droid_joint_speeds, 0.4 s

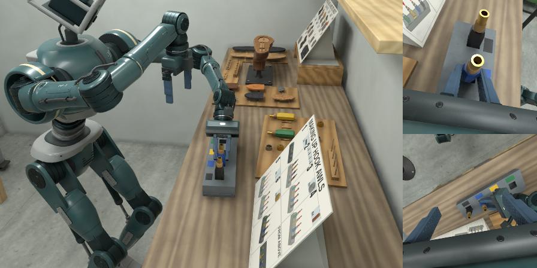R joints 103 11 -72 86 -78 111 -100, 416 2 1114, 0 0 -100, 0 100 0, 110. L joints 81 38 -95 90 105 -37 149, 542 41 887, 22 -68 -70, -95 -32 0, 28. Torso joints 358. Base. Camera 938 -950 1565, -37 79 -48, 91 42 -2

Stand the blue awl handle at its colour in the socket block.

[0.00, 0.00, 0.00, 0.00, 0.00, 0.00, 0.00, 0.00, -0.02, 0.00, 0.02, -0.01, 0.02, 0.00, -0.02, 0.84, 0.000, 0.000, 0.000, 0.000]
